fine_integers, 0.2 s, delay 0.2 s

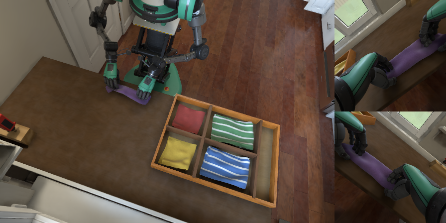R 482 -79 747, 9 16 -98, 98 18 12, 24, tips 15 26 124, 21 65 125, 4 65 125, -12 64 122, -28 69 110. L 493 79 747, 8 -16 -98, -98 17 -10, 25, tips 15 -25 124, 21 -66 125, 4 -65 125, -12 -66 122, -28 -67 109. Base. Camera 1098 355 1764, -47 -8 -88, -30 95 7
48180,-7926,74736,-19720,-23875,-2906,2368,1510,2608,12431,2085,6455,12539,403,6497,12543,-1248,6433,12188,-2762,6910,10960,49319,7865,74704,19791,-23701,2629,2519,1509,-2525,12442,2061,-6584,12515,417,-6505,12544,-1228,-6566,12180,-2775,-6744,10941,0,0,0

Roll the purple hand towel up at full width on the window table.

48728,-8022,74597,-19871,-23869,-2878,969,1518,3260,12434,2085,5623,12542,411,5653,12527,-1248,5453,12194,-2773,5938,10963,49882,7927,74367,19798,-23715,2654,1118,1495,-3255,12454,2060,-5920,12517,424,-5676,12536,-1227,-5670,12183,-2784,-5790,10941,18,-1,-1
